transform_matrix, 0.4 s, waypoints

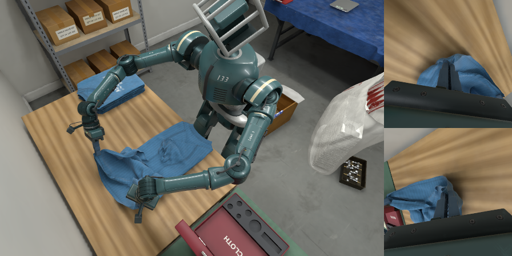R 645 -176 925, 28 42 -86, 6 -90 -42, 4. L 630 143 922, 16 -29 -94, 46 -83 33, 2. Base. Camera 696 541 1871, -39 -46 -80, -76 65 0
right matrix: 0.957 0.062 0.284 0.645 -0.067 -0.903 0.424 -0.176 0.282 -0.425 -0.860 0.925; gripper: 0.004
left matrix: 0.875 0.456 0.164 0.630 0.485 -0.825 -0.290 0.143 0.003 0.333 -0.943 0.922; gripper: 0.002
base: 0.000 0.000 0.000

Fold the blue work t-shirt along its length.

right matrix: 0.960 0.064 0.273 0.645 -0.069 -0.890 0.451 -0.183 0.271 -0.452 -0.850 0.928; gripper: 0.006
left matrix: 0.877 0.450 0.168 0.632 0.481 -0.822 -0.306 0.147 0.000 0.349 -0.937 0.925; gripper: 0.000
